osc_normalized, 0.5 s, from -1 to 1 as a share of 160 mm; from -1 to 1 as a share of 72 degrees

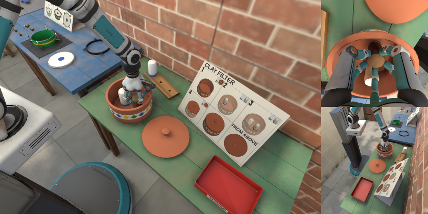R 497 -186 120, -1 0 -100, -61 79 0, 42, tips 0 -28 146, 31 -11 146, 19 26 147, -15 23 146, -24 -8 147. Base. Camera 14 -579 805, 55 29 -78, 47 -89 0

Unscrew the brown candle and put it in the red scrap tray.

[-0.008, 0.003, 0.001, 0.000, -0.002, -0.100, 0.32, 0.000, -0.047, 0.003, 0.050, -0.012, 0.003, 0.032, 0.043, 0.003, -0.042, 0.047, 0.003, -0.058, -0.014, -0.001, 0.000, 0.000, 0.000]
